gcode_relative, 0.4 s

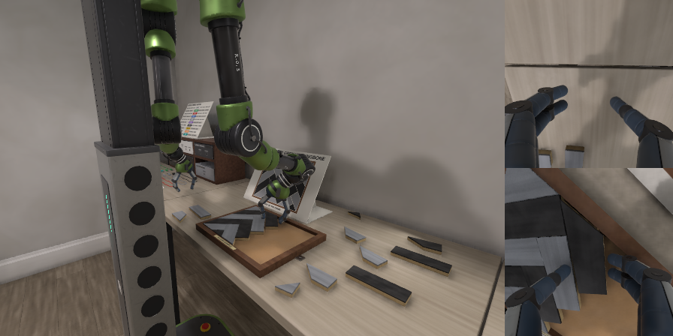R 357 -100 839, -13 13 -98, 71 -68 -18, 52, tips 0 -35 145, 12 34 147, -12 34 147. L 227 445 860, -3 0 -100, 100 -6 -3, 59, tips 0 39 146, 12 -38 146, -12 -38 146. Base. Camera -252 -744 1235, 61 77 -21, 78 -62 -1

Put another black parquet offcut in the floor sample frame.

T1 G91 G1 X-3.8 Y3.9 Z-0.5 A0.0 B0.0 C0.0 S59.7
T2 G91 G1 X0.0 Y0.0 Z0.0 A0.0 B0.0 C0.0 S59.5
